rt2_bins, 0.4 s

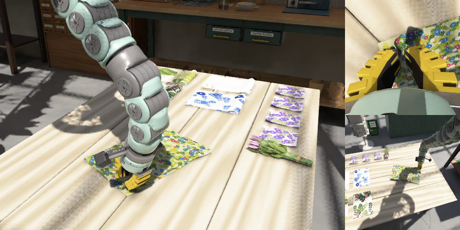R 397 -160 36, -15 40 -90, -31 85 43, 8. Camera 233 -797 513, 35 83 -44, 92 -38 2

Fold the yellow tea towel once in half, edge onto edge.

0 129 126 132 128 128 128 138
